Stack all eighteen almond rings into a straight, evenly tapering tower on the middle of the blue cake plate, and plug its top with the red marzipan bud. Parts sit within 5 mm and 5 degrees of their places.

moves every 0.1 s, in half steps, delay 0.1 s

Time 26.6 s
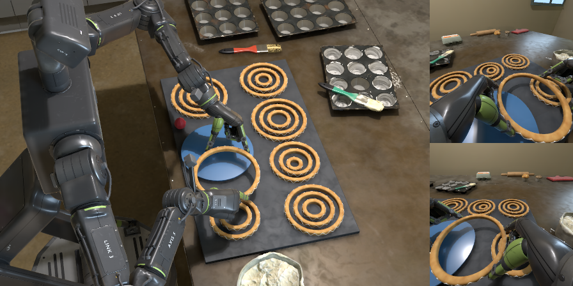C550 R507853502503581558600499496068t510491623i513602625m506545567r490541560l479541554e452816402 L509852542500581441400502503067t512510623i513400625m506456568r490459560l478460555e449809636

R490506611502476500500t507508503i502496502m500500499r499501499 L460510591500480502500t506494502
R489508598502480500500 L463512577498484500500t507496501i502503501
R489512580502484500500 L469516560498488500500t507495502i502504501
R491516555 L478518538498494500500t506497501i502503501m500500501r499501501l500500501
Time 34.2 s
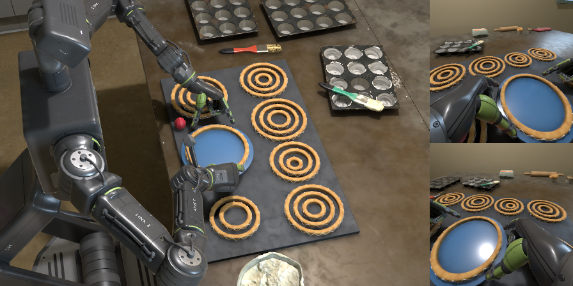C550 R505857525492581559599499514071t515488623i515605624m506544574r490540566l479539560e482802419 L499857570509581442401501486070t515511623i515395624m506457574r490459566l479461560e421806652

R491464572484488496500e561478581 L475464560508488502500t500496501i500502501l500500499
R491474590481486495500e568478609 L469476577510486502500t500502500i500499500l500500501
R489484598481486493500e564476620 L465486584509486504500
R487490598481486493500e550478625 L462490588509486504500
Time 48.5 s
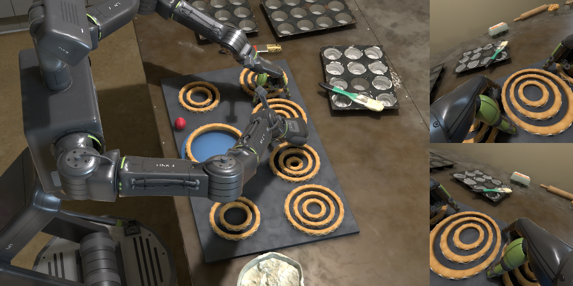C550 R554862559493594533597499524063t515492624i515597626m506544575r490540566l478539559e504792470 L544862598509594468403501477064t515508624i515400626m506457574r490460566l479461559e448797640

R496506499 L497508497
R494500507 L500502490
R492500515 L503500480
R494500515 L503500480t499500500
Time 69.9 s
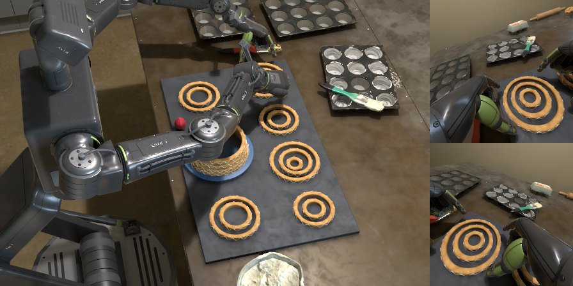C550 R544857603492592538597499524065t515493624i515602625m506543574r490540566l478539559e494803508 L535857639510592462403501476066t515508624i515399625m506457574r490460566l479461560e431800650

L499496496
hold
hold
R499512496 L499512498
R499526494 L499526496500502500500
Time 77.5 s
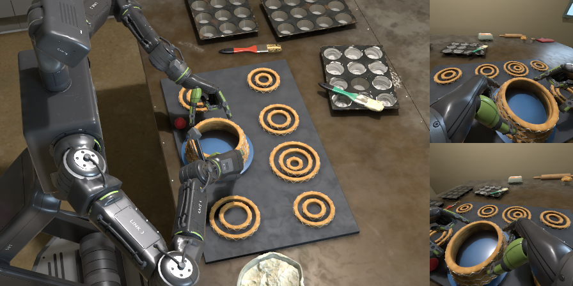C550 R506848529485574565597499524061t515496625i515599626m506543573r490540565l479539559e479807416 L497848563516575435403501477066t515508624i515398625m506457574r490460566l479461560e422808652

R495500519m500500501l500500501 L504498483e520502493
R494498515i500504499 L503498488
R493498511i500505499 L500498492t502498501
R494496507 L498496493t503496502i500501501
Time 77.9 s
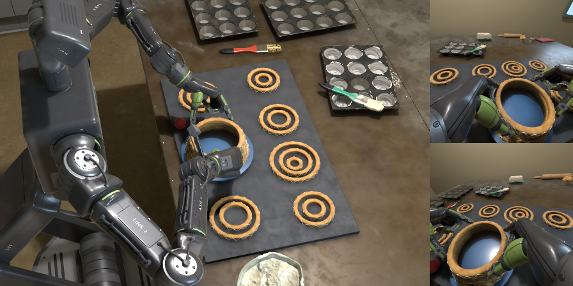C550 R505848531485574565597499523067t513491624i514602625m506543574r490541566l479539560e480808418 L498848561516575436403501477069t512511623i515397625m506457574r490460566l479461560e425808651

R497490503i501501500 L498490493t504495502
R497484503t503502500i502500500 L499486496t505495502i501503501
Rt504502501 L499488496t503493502i501503501
Rt503505502i501496502 Lt503490503i501505502m500500497r500500497l500500498
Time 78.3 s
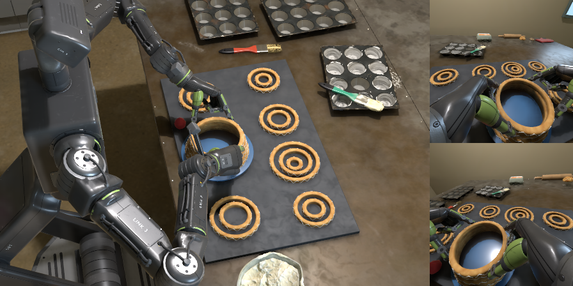C550 R505846532485574565597499524068t513491624i514604624m506543574r490541566l479539560e481807418 L499847561516575436403501477068t513511623i514398625m506457574r490460566l479461560e425808651

Rt502506502i500494502m500500497r500500497l500500498 Lt502491502
Rt502504502i500495502 Lm500500497r500500497l501500497
Rt503505502i501494502m500500497l500500497 Lt503493502i501506502m500500497r500500497
R497498505t503507502i501494502m500500497r500500497 L500500498m500500497r500500497l501499498
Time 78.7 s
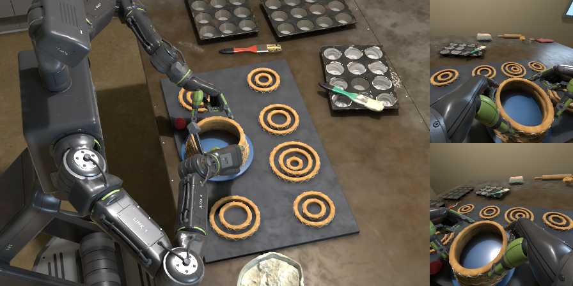C550 R505846532485574565597499523067t512491624i514604624m506543572r490541564l479539558e481807418 L498846561516575435403501477067t512509624i514397624m506456571r490460563l479461557e425808651

R498500508m500500497l501500498 L502502500
R499504506m500500497r499500497l500501498 L500504500t504492502m500500498r500499498l500499498
R497506503i502493502m500500497r499501498 L496506499
L497504497
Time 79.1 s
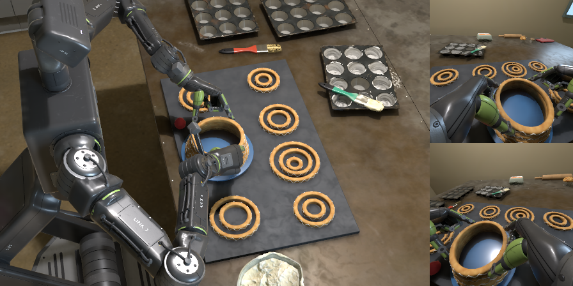C550 R506847532485574565597499523067t512492624i514603624m506544568r490541560l478540555e481808419 L499848562516575436403501477067t512509624i514397625m506456567r490459560l479460554e425808651

Rt502505501i501495501l500500499 L497500497t503495501i501504501
R499496496t500502501i500498501m500500501l501500500 L495496503t501498500i500501500
R501496488t500499500i500501500r500499501l500500501 L493496511t500501500i500499500
R502494484t500497499i500503499l500500501 L492494515t499504499i500495498
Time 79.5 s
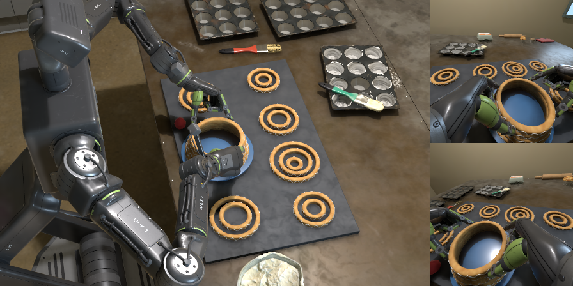C550 R506847531485574565597499524066t512492624i514603624m506544567r490541560l479540554e481808418 L498848562516575435403501477065t513508624i514400625m506456567r490459559l479460554e424808651

R501492486t500496499m500500501 L493494513t499505499m500500501r500500501l500500501
R500494492t501498499m500500503r500500502l500500502 L496496507t501503499m500500504r500500502l500500502
Rt502499500i501502500m500500505r500500503 L497498503t502501500m500500505l500500503
Rm500500505r500501503 Lt503499501i501496499m500500505r500500502
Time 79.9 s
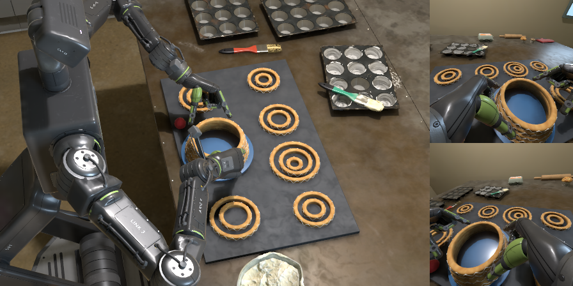C550 R506847529485574565597499524070t513488623i514603624m506543569r490540562l478540556e479806416 L498847564516574435403501477071t512513622i514399625m506457570r491459561l479460556e421807652

Rr500500502l501500502 L498498500r500500502
Rm500500502r500500502 Lm500500502l500500502
Lr499500502
Rt501500500r500500502l500499501
Lr500500502l500501501
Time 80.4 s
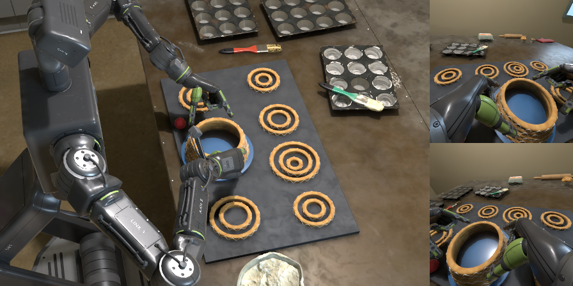C550 R506847529485574565597499524071t514488623i515605624m506543574r490541565l479540559e479806416 L498847565516575435403501477071t515512623i515395624m506457574r490459564l478460559e421807652

hold
hold
Rl501500500 Lr500500501
Ll501500500
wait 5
R500484498 L500484500
R507468498t500505501i500494502 L506468499t500494501i500505501
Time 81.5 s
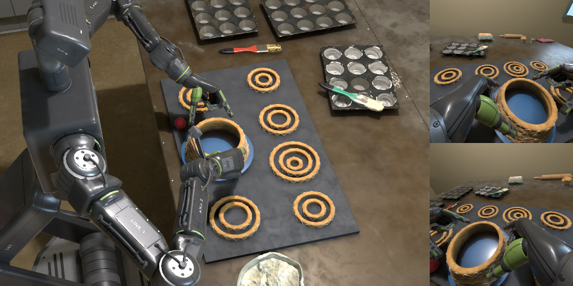C550 R506847529485574565597499524071t515488623i515605624m506543574r490540566l479539559e479806416 L498847565516575435403501477071t515512623i515395624m506457574r490459566l479461559e421807652

R526458496497500497500t500506501 L528456496504500501500
R547456493492500498500 L551454492508500502500i500504501
R573464489488500497500e520458513 L579462486512500503500e578474474
R589476489486500497500 L597476480514500503500e592474460
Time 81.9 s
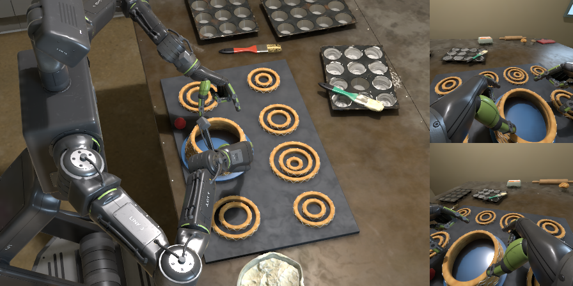C550 R514838528486577562597499524062t515494624i515600626m506543574r490540566l479539559e481801416 L506838564516577438403501477063t515506624i515400625m506457574r490459566l479461559e427803651

R597486489484500496500 L602492477516500504500e592480452
R599496491484500496500 L598504476516500502500
R597508490485500494500 L592512479516498502500
R595518490485502494500 L589522482516498502500
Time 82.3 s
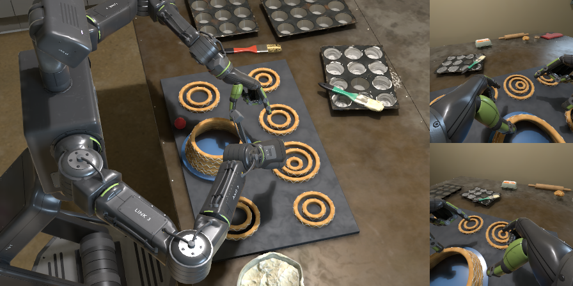C550 R538838525488584552597499524062t515494624i515599626m506543574r490540566l479539559e488795424 L530838559513585448403501477063t515506624i515400625m506457574r490459566l479461559e451799637

R591532489485502494500 L586534484516498502500
R587546490485500494500e528506546 L584544485516500502500e560504432
R570558490486500497500 L573554489514500501500
R553560494489502495500 L555558493510498500500
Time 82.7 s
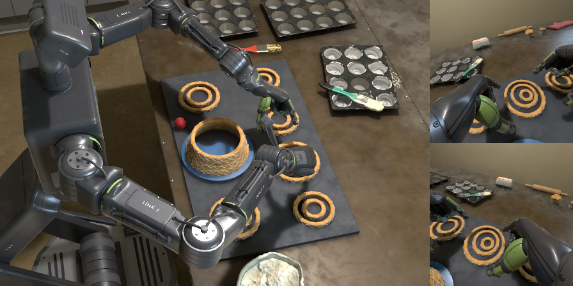C550 R556846523490589544597499524062t515494624i515599626m506543574r490541566l479539559e492796431 L547846556510590457403501477063t515506624i515400625m506457574r490459566l479461559e461799627

R528556496 L532554497506498499500
R508544500 L514544501
R500522500 L503524503
hold
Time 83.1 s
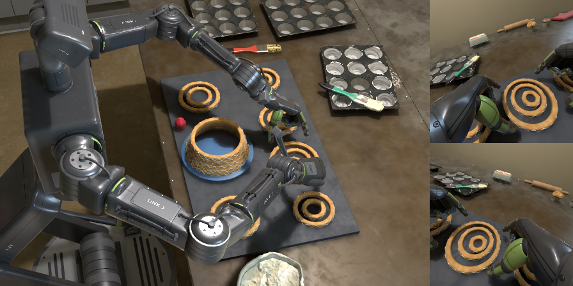C550 R561857522491591540597499524062t515494624i515599626m506543574r490541566l479539559e495800436 L553857555510591461403501477063t515506624i515400625m506457574r490459566l479461559e466804619

R498498501
hold
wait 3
L497498503
hold
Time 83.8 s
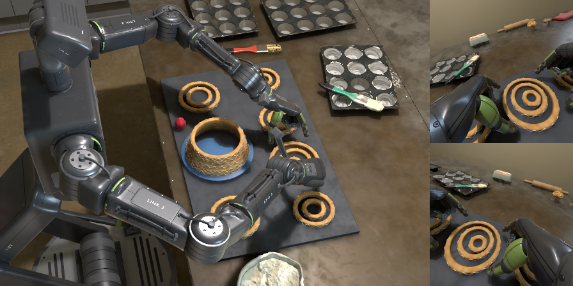C550 R562857522492591541597498524062t515494624i515599626m506543574r490541566l479539559e495801436 L554857555511591461403501477063t515506624i515400625m506457574r490459566l479461559e466805618

hold
hold
R498512501 L498510500
R498524501498500500500 L500522500
R500528500 L498526500
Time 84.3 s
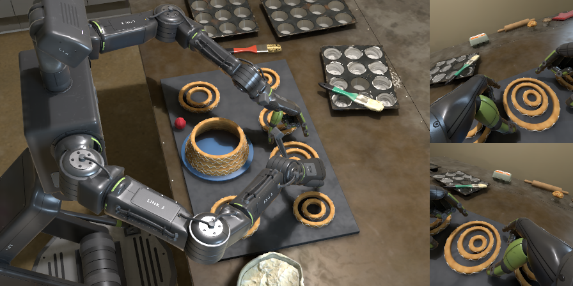C550 R562858522492591541597498524062t515494624i515599626m506543574r490540566l479539559e495801437 L554858555511591461403501477063t515506624i515400625m506457574r490459566l479461559e465805618

R500520500500500500500 L498522500
R498512500 L496514501500500500500
R498506501 L496508499
R495502511 L500504492e507496489
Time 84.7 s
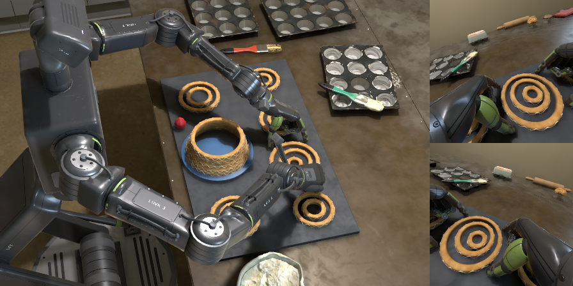C550 R562863522491591540597499524062t515494624i515599626m506543574r490541566l479539559e495804438 L554863555511591461403501477063t515506624i515400625m506457574r490459566l479461559e465808617

R491502520 L502504482
R491502519 L502504482
R495502511502500500500t500501501 L500502490498500500500
R496502507512500503500 L499502496488500497500t502498501
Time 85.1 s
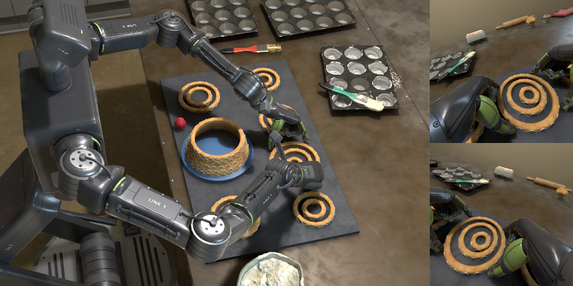C550 R561863524491591540597499524064t514493624i515600626m506543574r490540566l479539559e496804439 L554864553510591460403501477064t514508624i515400625m506457574r490459566l479461559e467807615

R495502505521500505500t501502501e494510490 L498502500477500492500t503497501
R496498501528500505500 L496500499471500491500t503496502
R496494501532500506500t502507502i501494502m500500498r500500498l500500499 L495496497471500491500t503495502i500501501
R498482501532500506500i501493502m500500497r500500497l500500497 L497484497469500491500t504495502
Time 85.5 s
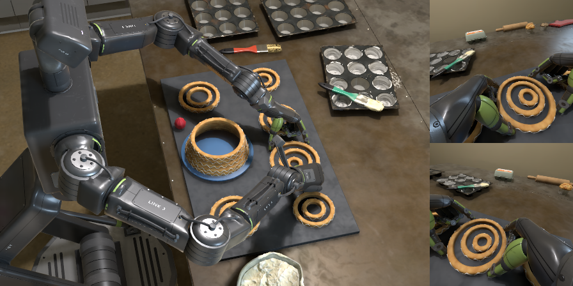C550 R561863525488585551597500524065t513492624i514601625m506543574r490541566l479539559e494806437 L554864552512585449403500477066t513508624i515399625m506457574r490459566l479461559e464811618

R500468502528500505500m500500497 L498470500471500491500t503497501i501504501
R499458504518498502500m500500497r500500497l501500497 L498458500481500495500t502494502i501508502m500500499r500500499l500500499
R499458506m500500497r500500497 L499452496492500498500t502493502m500500497r500500497l500500497
R496470507 L499466494t502492502
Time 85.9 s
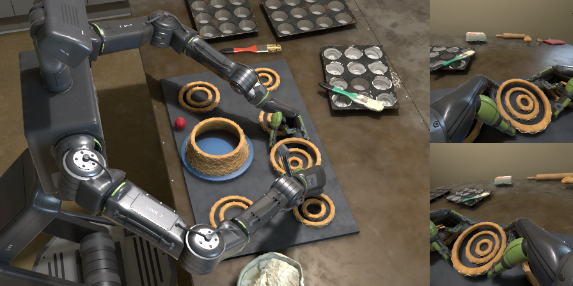C550 R561858524485574566597499524064t513493624i514599626m506543571r490540563l479539556e492808434 L554859553516574434403501477065t513509624i514401625m506457574r490459566l479461559e460813623

R496486507502500500500m500500497r500501497l500501498 Li502504501m500500497r500500497
Lm500500497r500500497l500500498
hold
R494492507 L495492495m500500497r500499498l500499498
